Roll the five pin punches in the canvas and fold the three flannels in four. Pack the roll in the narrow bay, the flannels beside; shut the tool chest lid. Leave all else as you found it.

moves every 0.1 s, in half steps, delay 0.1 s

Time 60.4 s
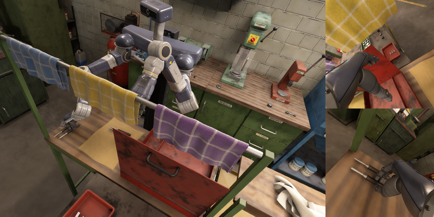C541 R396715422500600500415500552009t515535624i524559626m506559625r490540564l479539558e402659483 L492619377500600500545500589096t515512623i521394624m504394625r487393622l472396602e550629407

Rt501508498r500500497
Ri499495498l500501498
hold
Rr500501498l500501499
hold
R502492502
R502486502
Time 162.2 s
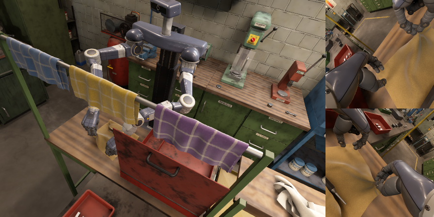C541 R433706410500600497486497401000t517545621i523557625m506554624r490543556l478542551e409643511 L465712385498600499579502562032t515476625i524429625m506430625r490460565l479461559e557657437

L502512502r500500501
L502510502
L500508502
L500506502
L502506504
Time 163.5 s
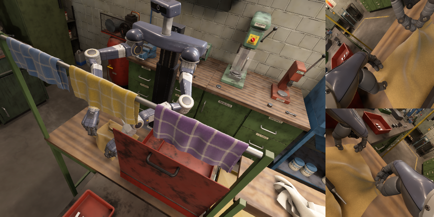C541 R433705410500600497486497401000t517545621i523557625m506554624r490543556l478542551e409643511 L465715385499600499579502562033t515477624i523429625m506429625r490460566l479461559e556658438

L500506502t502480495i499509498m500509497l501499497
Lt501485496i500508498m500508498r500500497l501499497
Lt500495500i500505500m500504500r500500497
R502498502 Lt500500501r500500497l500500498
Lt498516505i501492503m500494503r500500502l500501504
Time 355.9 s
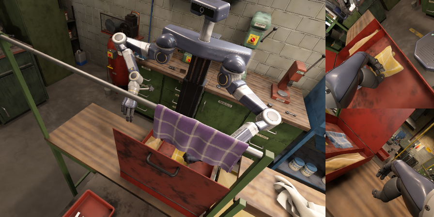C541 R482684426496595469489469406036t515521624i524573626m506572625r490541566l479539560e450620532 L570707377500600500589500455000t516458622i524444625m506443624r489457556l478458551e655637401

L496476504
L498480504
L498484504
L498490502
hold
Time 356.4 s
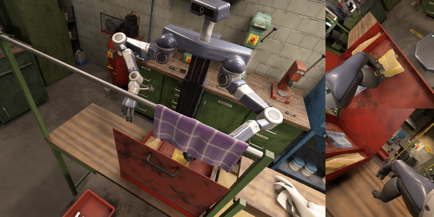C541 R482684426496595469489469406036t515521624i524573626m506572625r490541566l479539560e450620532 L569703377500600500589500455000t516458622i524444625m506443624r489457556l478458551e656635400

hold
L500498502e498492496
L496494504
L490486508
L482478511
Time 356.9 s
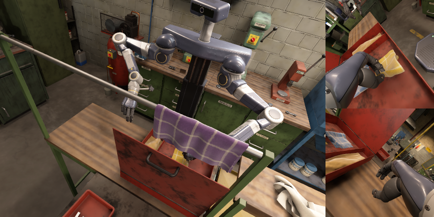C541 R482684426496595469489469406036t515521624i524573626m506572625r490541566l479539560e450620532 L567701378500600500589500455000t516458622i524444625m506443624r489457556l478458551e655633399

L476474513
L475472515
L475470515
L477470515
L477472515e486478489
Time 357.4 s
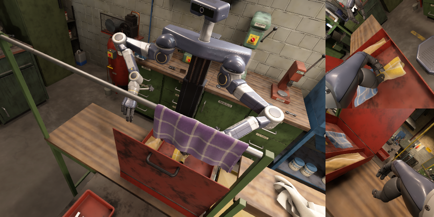C541 R482684426497595469489469406036t515521624i524573626m506572625r490541566l479539560e450620532 L560693382500600500589500455000t516458622i524444625m506443624r489457556l478458551e652629397

L475472515
L475474515
L473476515
L471478515
L471480515
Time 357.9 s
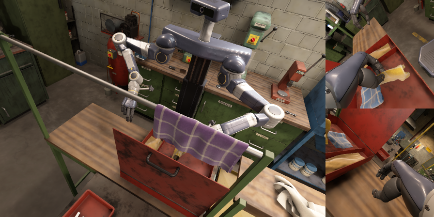C541 R482684426497595469489469406036t515521624i524573626m506572625r490541566l479539560e450620532 L553687385500600500589500455000t516458622i524444625m506443624r489457556l478458551e648625394

L471480515
L471480515e473484487
L471480515e471482487
L476484513
L484488509
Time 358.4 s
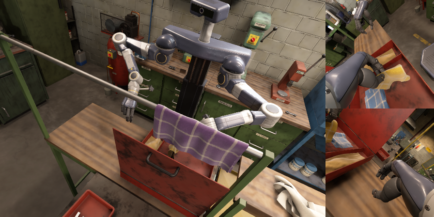C541 R481684426496595469489469406036t515521624i524573626m506572625r490541566l479539560e450620532 L544682389500600500589500455000t516458622i524444625m506443624r489457556l478458551e642621391

L492494506
hold
hold
hold
hold
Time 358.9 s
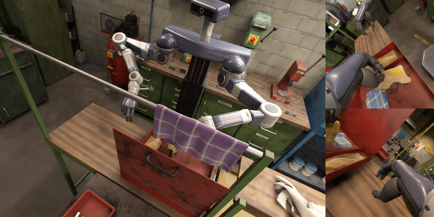C541 R481684426496595469489469406036t515521624i524573626m506572625r490541566l479539560e450620532 L544682389500600500589500455000t516458622i524444625m506443624r489457556l478458551e641621391

hold
hold
hold
hold
hold
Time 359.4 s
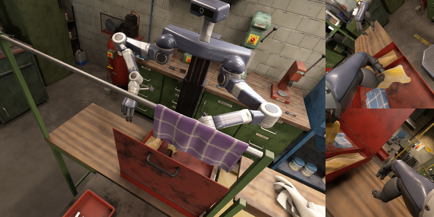C541 R481684426497595469489469406036t515521624i524573626m506572625r490541566l479539560e450620532 L544682389500600500589500455000t516458622i524444625m506443624r489457556l478458551e641621391

L496504504
L492508506
L486514511
L484520511
L494524506500500502500
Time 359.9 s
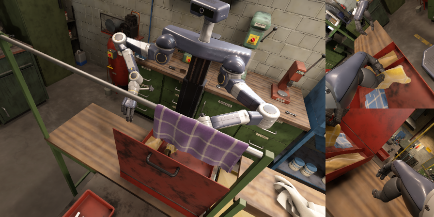C541 R481684426497595469489469406036t515521624i524573626m506572625r490541566l479539560e450620532 L541685391500600500589500455000t516458622i524444625m506443624r489457556l478458551e638623390

L506526502502500504500
L518528495502500504500e516520507
L528526489502500504500e520520509
L532522487502500506500e527524513
L535520485502500506500
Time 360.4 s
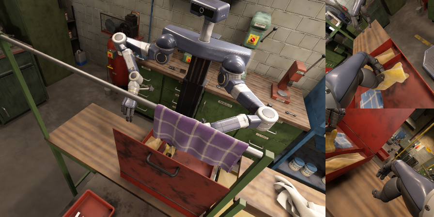C541 R481684426497595469489469406036t515521624i524573626m506572625r490541566l479539560e450620532 L545692389496600502589504455000t516458622i524444625m506443624r489457556l478458551e643629392

L541516480
L545514478502500504500
L547512478e531516519
L547512478502500504500e527512519
L547514480e525512519
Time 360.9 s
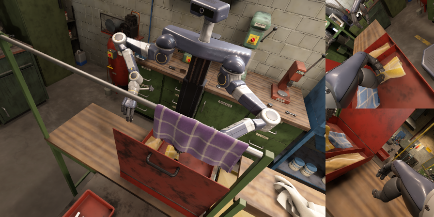C541 R482684426497595469489469406036t515521624i524573626m506572625r490541566l479539560e450620532 L558697382492600504589509455000t516458622i524444625m506443624r489457556l478458551e652634398

L547514480502500502500e523516519
L543516482e521514515
L539518482e514510511
L537522483e512510512
L537522483e510510512
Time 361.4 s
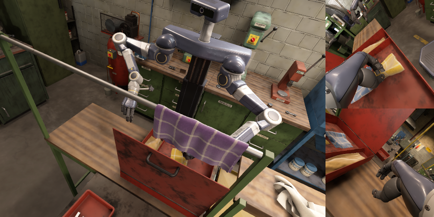C541 R482684426496595469489469406036t515521624i524573626m506572625r490541566l479539560e450620532 L569702377491599505589510455000t516458622i524444625m506443624r489457556l478458551e657638402

L537522483e508512512
L537522483e508510510
L535520485498500500500e506508508
L532518487e504506506
L526514489498500498500
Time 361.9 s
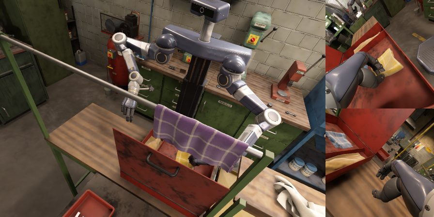C541 R482684426497595469489469406036t515521624i524573626m506572625r490541566l479539560e450620532 L579708372491600504589510455000t516458622i524444625m506443624r489457556l478458551e659640405

L522514493
L520512493498500496500
L518512491
L514508493
L510506496500500498500
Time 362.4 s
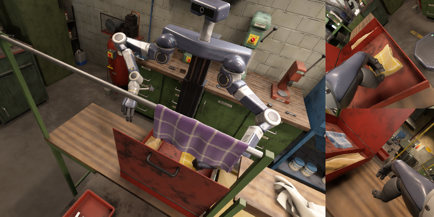C541 R482684426496595469489469406036t515521624i524573626m506572625r490541566l479539560e450620532 L583711370493600503589507455000t516458622i524444625m506443624r489457556l478458551e660642406

L508502498
hold
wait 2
L500498502t500491497i499506498r500500501l500500501
L500496502t499499500i499501499m500500499r500501502l500500503
Lt499509502i500495500m500495501r500502505l501502506
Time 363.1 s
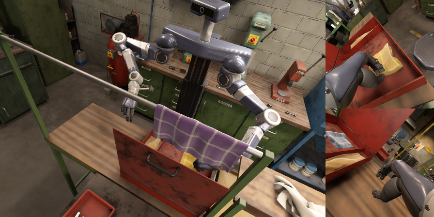C541 R482684426496595469489469406036t515521624i524573626m506572625r490541566l479539560e450620532 L584711369494600503589507455000t516458622i524444625m506443624r490457557l478458552e660641405

L502494500t499510502i500494500m500495501r500502508l501502507
L502492500t499515502i500489501m500491502
L502492500t500509501i500493501r500501505l501501503
L502496502t500505500m500496500r500500502l500500501
Ll500500501
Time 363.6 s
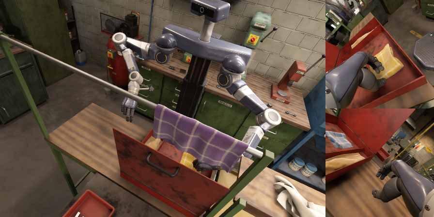C541 R482684426496595469489469406036t515521624i524573626m506572625r490541566l479539560e450620532 L584710369494600503589507455024t515473625i523433626m506434626r490460566l479461559e660641405

hold
hold
L500494502
L502486502498498498500t500501500i500499500m500499500
L502478502498496498500
L502474502498496496500t500501500m500499500e508478498
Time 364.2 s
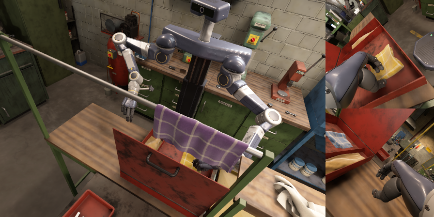C541 R482684426496595469489469406036t515521624i524573626m506572625r490541566l479539560e450620532 L584708369495600503589506456026t515474624i524433626m506433625r490460566l479461560e661639406

L498470504498492496500t500501500m500499500e510474500
L494468510500484498500t500502500i500498500m500498500e514476505
L489462514500476500500
L485458519500470500500t500502500i500498500m500498500
L481456521500466502500
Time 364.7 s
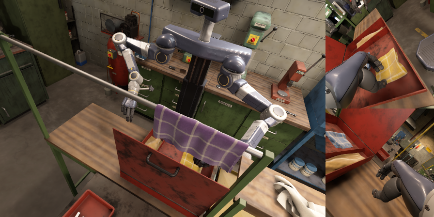C541 R482684426496595469489469406036t515521624i524573626m506572625r490541566l479539560e450620532 L583700371497600501595503469030t515475624i524431626m506431625r490460566l479461560e666632408

L481456521498466502500t500502500i500498500m500498500e525466517
L481454521500468504500m500499500e521462515
L481454519500468506500t500502500m500498500e519464515
L481456517500466508500m500499500e517460515
L481458517500468508500i500499499m500499500e512456512
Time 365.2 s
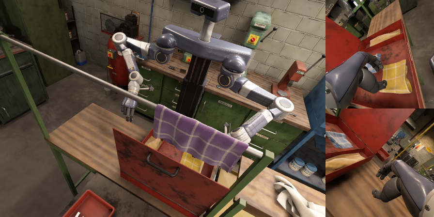C541 R482684426496595469489469406036t515521624i524573626m506572625r490541566l479539560e450620532 L577687376494600500600506501034t515478624i524429626m506428625r490460566l479461560e672622413

L483464515500474506500t500501500e506460508
L488476512500480504500i500499500e502468504
L494486506e502484502
Le500498500
L500500502500500500500
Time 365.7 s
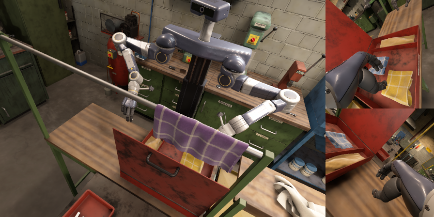C541 R482684426497595469489469406036t515521624i524573626m506572625r490541566l479539560e450620532 L574680378490599498598510519036t515479624i524427625m506428625r490460566l479461560e673615414

hold
hold
R510480494498500500500 L504484500498496502500
R519458483496502500500t500499500i500501500m500501500 L506462498496492506500t500501500i500499500m500499500
R531436475492502502500 L506438496494486510500
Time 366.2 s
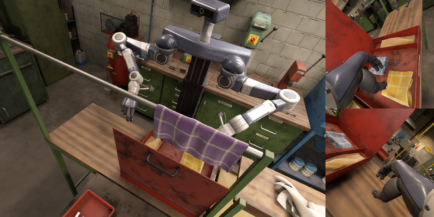C541 R483681424496595468488468406036t515521624i524573626m506573625r490541566l479539560e449618530 L574678378489599497597511521036t515479624i524427625m506428625r490460566l479461560e674613416

R541420466490502502500m500501500e488470448 L508422494493482514500t500501500m500499500e519466533
R545412464490502502500t500499500e490458438 L508416492493482514500e517460535
R545412462490502500500t500499500i500501500m500501500e494458436 L508416492493482514500t500501500i500499500m500499500e515464535
R543412462490502500500e499456434 L506418492495480514500e513468536
R542410460488504502500t500499500i500501500m500501500e499472432 L506418492495480514500t500502500i500499500m500499500e513476534
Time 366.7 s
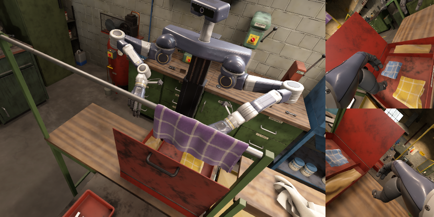C541 R494659414495592461487460409039t515520624i524574626m506574625r490541566l479539560e447607514 L575656375478597488590525535039t515480624i524426626m506426625r490460566l479461560e679603426

R545410462488504502500t500499500e499502428 L506420494493482514500e511488530
R545410462488502502500t500498500i500501500m500501500e501514424 L506418494493482514500i500499500m500499500e513500526
R543412462490502502500e505516418 L506418490493482514500e511510518
R543412462490502500500i500501500m500501500e513500415 L508418490493482514500i500499500m500499500e508512512
R542412460488502500500e521496415 L505416486493480514500e504502506
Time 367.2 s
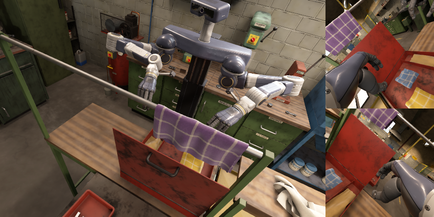C541 R505635403492587452485451414042t515518624i524575626m506575625r490541566l479539560e448607493 L576634372468592477578539548042t514481624i524425626m506425625r490460566l479461560e682603433

R540412460488504502500t500499500i500501500m500501500e527482419 L503416484493480514500t501501500i500499500m500499500e500500498
R538414458490504502500e533464431 L501418480493482514500e495510484
R536412457490502502500i500501500m500501500e536464437 L499416476492486512500t500502500m500499500e491508472
R534412455490502502500 L497414470490488510500t500501500e483506463
R530412451490502502500t500499500e542474442 L495412462490488508500t500501500i500499500m500499500e476502453
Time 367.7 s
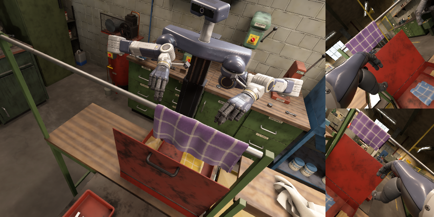C541 R516610390489582444484443419044t515517624i524576626m507577625r490541566l479539560e457599473 L577611365462585465564552557044t515483624i524424626m506424625r490460566l479461560e681605428

R528412449490502502500e544480442 L494412456490490508500e468506441
R526414449490502502500t500499500i500501500m500501500e546490438 L492412452490490508500t500501500e459514432
R524414449488504502500e552500436 L492414450490490508500e451518426
R522422451490502500500e552500444 L492420454490490508500e445516430
R513452471494502500500e533498469 L495450474e456522448
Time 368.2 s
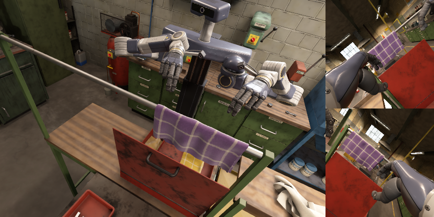C541 R523587375486577438483436425046t515517624i524577626m507578625r490541566l479539560e471596457 L575587351459579454553561558046t515484624i524423626m506423625r490460566l479461560e669608410

R504482494 L498482496e469526465
R500490502t500499500 L498490502498498500500t500501500i500499500m500499500e471530469
R507464480494500500500e523498479 L493462482494494504500e461508466
R514436453490502502500i500501500m500501500e549494462 L488434454490490506500e455480466
R512434436492502502500e558498456 L482432439490490506500e438482458
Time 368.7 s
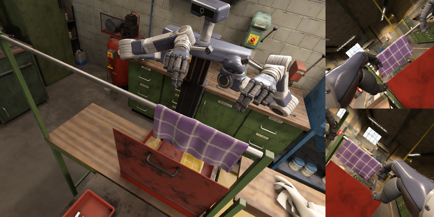C541 R526577369485575435483434427047t515516624i524577626m507578625r490541566l479539560e478595451 L574577345459576449549565558047t515484624i524422626m507422625r490460566l479461560e659610401

R503446432492502502500e557504462 L479446435492492506500e424498451
R491466430 L475464435494494504500e432498463
R483482433496502500500 L471480435496494502500
R475492435496502500500 L468490437
R474498437496502500500 L470500439498496502500
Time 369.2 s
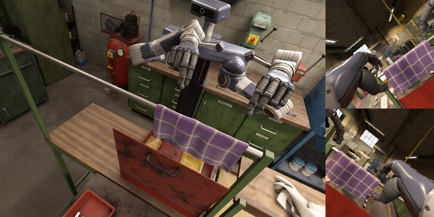C541 R524567347483572433482431430048t515516624i524578626m507579625r490541566l479539560e490595444 L567566324459572444542570558047t515484624i524422626m507422625r490460566l479461560e642608392

R476502447496502500500 L476502449
R483502463 L483500463496498500500
R489500484 L491498484
R496498500 L496498500
hold
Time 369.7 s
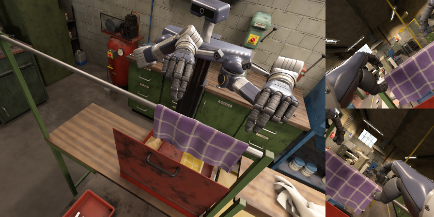C541 R520567337482571432482430431048t515516624i524578626m507579625r490541566l479539560e494595442 L563567315460571442541570558047t515484624i524422626m507422625r490460566l479461560e636608390

hold
hold
hold
R496500504 L498498504
hold
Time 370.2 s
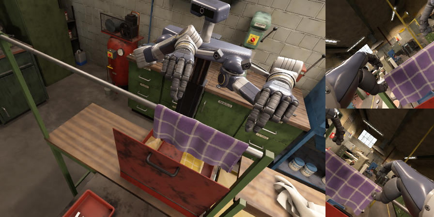C541 R520567337482571432482430431048t515516624i524578626m507579625r490541566l479539560e494595442 L563567315460571442541571558047t515484624i524422626m507422625r490460566l479461560e636608390

hold
L498498506
L498498504
hold
R496502502i500499500m500499500 L496500502
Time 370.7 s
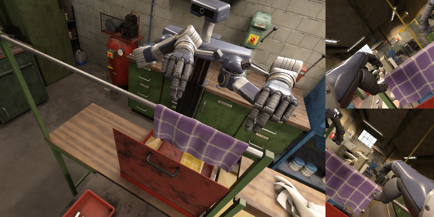C541 R520567338482571432482430431048t515516624i524578626m507579625r490541566l479539560e494595442 L563567315460571442541571558047t515484624i524422626m507422625r490460566l479461560e636608390

R490506500 L492504500
R484510497t501503500i500498500m500498500l500500499 L486510495t500497500i500502500m500502500
R478514491t501508499i500496499m500496499r500500498l500500498e488506500 L482516491t500492499i500504499m500504499r500500498l500500498
R478518489t500502500i500498500m500499500r500499500l501500500e490508500 L480520489t500498500i500501500m500501500r501500500l500501500
R482518491t500509499i500494499m500495499r500500499l501500499 L484518489t501490499i499506500m500506499r500500499l500500499
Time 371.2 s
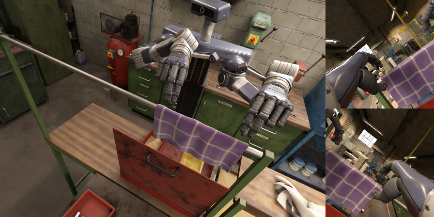C541 R515572335482571432482430431040t515520624i524575625m507575625r490540565l479539559e491597442 L559571312460571442541571557040t515480624i524424625m506424625r490460565l478461559e634609389

R486516491t500501500i500498500m500497500r500500501l500500501 L490516488t500499500i500502500m500503500r500500501l500500501
R492512490t500506499i500497499m500496499 L492512490t500494499i500504499m500504499
R496512494t501514497i499493499m499493498r500500498l500500498 L494510494t501486497i500508498m500507498r500500498l501500498
R494508496t500500501i500500501m500499500r501500500l501500500 L496508496t500499500i500501500m500501500r500500501l501500500
R494504498t501509498i499495499m500495499r500500499l500500499 L496506498t501490498i499506499m500506499r500500499l500500499
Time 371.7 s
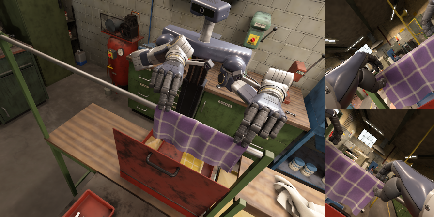C541 R513575332482571432482430431024t516530623i523569625m506569624r490540565l479539559e491599442 L557575309459571442541571557023t516470622i523432624m506431624r490460565l479461559e633611389

Rt500508498i500495499m500495499r500500497l500500497 Lt499509502i500498501m500498501r500500502l500500501
Rt499494501i500501500m500501501r500500501l500500501 Lt499507502m500498501r500500501l500500501
Rt499489502m500504502r500500502 Lt499509502
Rt499489502i501504501r500500502l500500502 Lt500503501m500499501
Rt500496501r500500501l500500501
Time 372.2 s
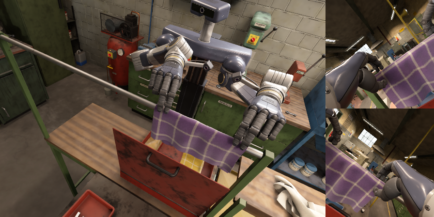C541 R513575331482571432482430431031t515524624i523569625m506569625r490540566l479539559e491600442 L557575308460571442541571557032t515477624i523431625m507430625r490460566l479461560e632612389

hold
R500498506t500501500 L500496506
hold
R498498506
hold
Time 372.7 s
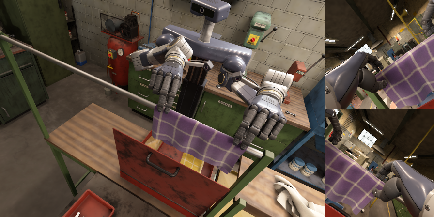C541 R513575332482571432482429431031t515523624i524570625m506570625r490540566l479539560e491600442 L557575309460571442541571557032t515477625i523431625m507430625r490460566l479461560e632612389

R498498504
L498498504
hold
Rt500505500i500496500m500495500 Lt500493500i500504501m500505500
hold
